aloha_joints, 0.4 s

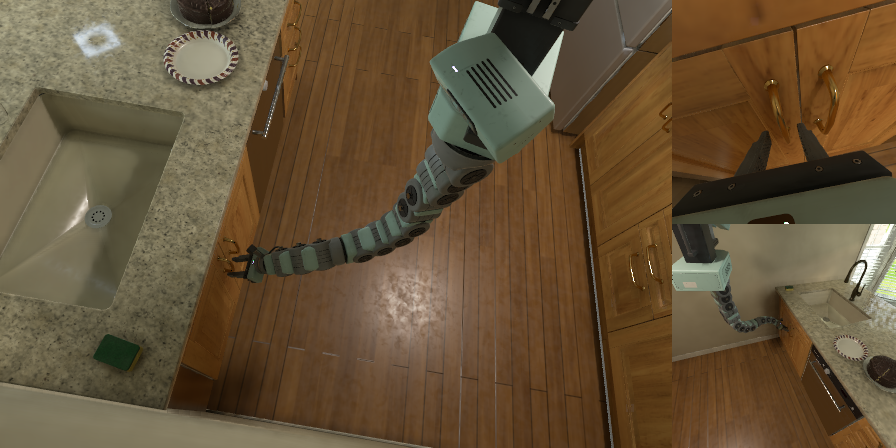R joints 52 3 -2 20 -30 -16 -143, 402 -525 620, 15 -73 -67, -98 -21 0, 46. Torso joints 308. Base. Camera 762 -107 2074, -41 -10 -91, -38 92 8
[0.913, 0.055, -0.028, 0.345, -0.529, -0.274, -2.488, 0.41, 0.308, 0.000, 0.000, 0.000]

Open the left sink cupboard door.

[0.921, 0.068, -0.021, 0.325, -0.522, -0.260, -2.473, 0.41, 0.308, 0.000, 0.000, 0.000]
